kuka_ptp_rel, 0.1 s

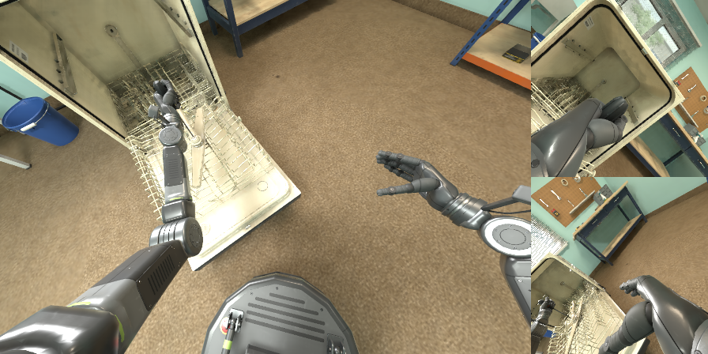R joints 24 44 -4 112 92 -36 37, 561 -192 374, 10 97 -23, 98 -14 -15, 96, tips 15 -12 123, 21 106 124, 4 106 125, -13 107 122, -28 104 102. L joints 58 10 22 67 74 -1 12, 804 464 407, 97 -24 5, -23 -97 -10, 0, tips 37 -76 94, 20 -41 68, 5 -38 66, -11 -39 62, -27 -32 57. Torso joints 6. Camera 326 16 802, 39 17 -91, 18 -98 -11

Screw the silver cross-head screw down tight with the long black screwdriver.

R: PTP_REL {A1 -0.05, A2 0.01, A3 0.05, A4 0.05, A5 0.03, A6 0.01, A7 -0.02}
L: PTP_REL {A1 -0.20, A2 7.57, A3 -10.25, A4 -0.34, A5 -1.48, A6 3.63, A7 12.79}
L: SET_index({index_x 0.0, index_y 0.9, index_z -1.4})
L: SET_ring({ring_x 0.6, ring_y 0.1, ring_z -1.0})
